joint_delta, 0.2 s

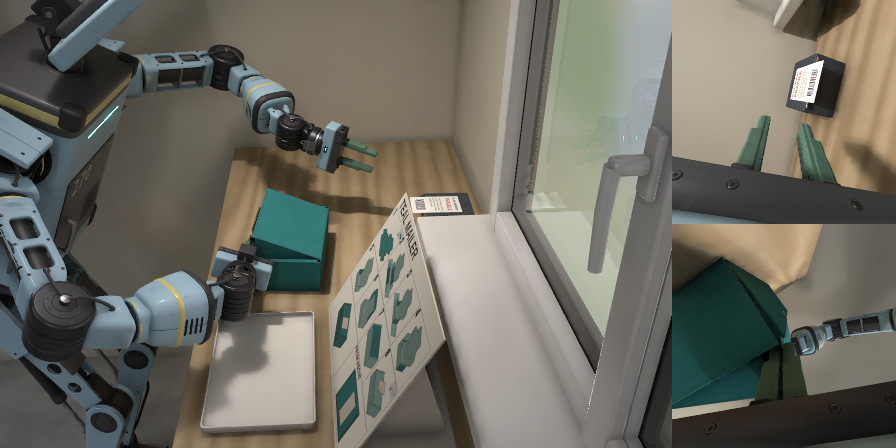R joints 79 52 -78 97 -21 47 -84, 462 -97 96, -5 99 -13, -95 -1 31, 2. L joints 107 46 -102 97 -6 -37 13, 703 206 155, 94 -24 -24, -25 -2 -97, 31. Torso joints 424. Base. Camera 753 -1312 876, -8 86 -51, 100 8 -2

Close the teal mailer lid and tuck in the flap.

R501500496500499502506498 L501500500501502499500500 B500500500
